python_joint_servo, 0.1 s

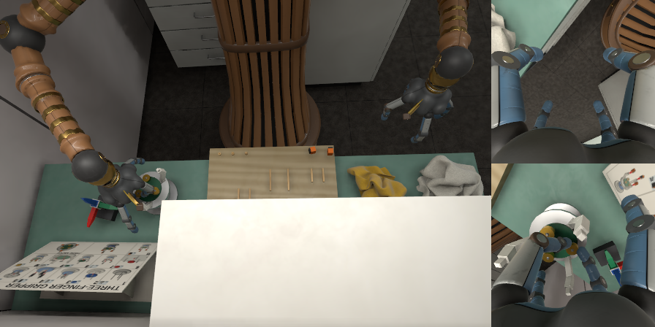R joints 71 73 -104 105 70 -81 125, 606 -416 134, 0 0 -100, 3 -100 0, 14, tips 0 -18 176, 116 0 177, 8 16 175, -115 0 177. L joints -59 -55 67 130 50 -97 103, 341 499 109, 0 0 -100, -1 -100 0, 150, tips 0 85 179, 85 0 179, 0 -84 179, -84 0 179. Torso joints 499. Base. Camera 861 49 1125, -33 -10 -94, -1 99 -10
right.servo_j([1.245, 1.272, -1.817, 1.826, 1.216, -1.412, 2.185])
right.gripper.move(0.014)
right.move_thumb(0.000, -0.018, 0.176)
right.move_index(0.116, 0.000, 0.177)
right.move_middle(0.008, 0.016, 0.175)
right.move_ring(-0.115, 0.000, 0.177)
left.servo_j([-1.029, -0.964, 1.170, 2.273, 0.866, -1.691, 1.805])
left.gripper.move(0.150)
left.move_thumb(0.000, 0.085, 0.179)
left.move_index(0.085, 0.000, 0.179)
left.move_middle(0.000, -0.084, 0.179)
left.move_ring(-0.084, 0.000, 0.179)
torso.move(0.499)
base.move(0.000, 0.000, 0.000)

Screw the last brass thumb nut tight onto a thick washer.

right.servo_j([1.245, 1.290, -1.831, 1.838, 1.220, -1.403, 2.147])
right.gripper.move(0.001)
right.move_thumb(0.000, -0.018, 0.175)
right.move_index(0.118, 0.000, 0.176)
right.move_middle(0.008, 0.015, 0.175)
right.move_ring(-0.118, 0.000, 0.176)
left.servo_j([-1.028, -0.964, 1.171, 2.275, 0.867, -1.693, 1.806])
left.move_index(0.084, 0.000, 0.179)
left.move_middle(0.000, -0.085, 0.179)
left.move_ring(-0.085, 0.000, 0.179)
torso.move(0.498)
